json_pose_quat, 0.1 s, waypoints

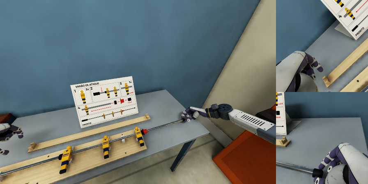R 512 -393 51, -12 69 -71, 98 17 0, 8, tips 15 30 125, 15 63 125, 6 43 73, -10 40 65, -21 39 58. L 401 486 174, 0 0 -100, -100 0 0, 32, tips 15 -14 124, 15 -79 125, 6 -43 74, -10 -41 66, -21 -39 60. Base. Camera 137 -12 574, 81 -11 -57, -13 -99 0
{"right": {"position": [0.512, -0.393, 0.051], "rotation": [0.288, -0.595, -0.709, -0.245], "gripper": 0.008, "thumb": [0.015, 0.030, 0.125], "index": [0.015, 0.063, 0.125], "middle": [0.006, 0.043, 0.073], "ring": [-0.010, 0.040, 0.065], "little": [-0.021, 0.039, 0.058]}, "left": {"position": [0.401, 0.486, 0.174], "rotation": [0.001, 0.708, -0.706, -0.002], "gripper": 0.032, "thumb": [0.015, -0.014, 0.124], "index": [0.015, -0.079, 0.125], "middle": [0.006, -0.043, 0.074], "ring": [-0.010, -0.041, 0.066], "little": [-0.021, -0.039, 0.060]}, "base": [0.000, 0.000, 0.000]}

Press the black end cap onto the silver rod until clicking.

{"right": {"position": [0.513, -0.393, 0.051], "gripper": 0.005, "thumb": [0.015, 0.032, 0.124], "index": [0.015, 0.061, 0.125], "middle": [0.006, 0.043, 0.072], "ring": [-0.010, 0.041, 0.064], "little": [-0.021, 0.039, 0.057]}, "left": {"position": [0.400, 0.485, 0.174], "rotation": [0.000, 0.705, -0.709, 0.004], "middle": [0.006, -0.043, 0.073]}}
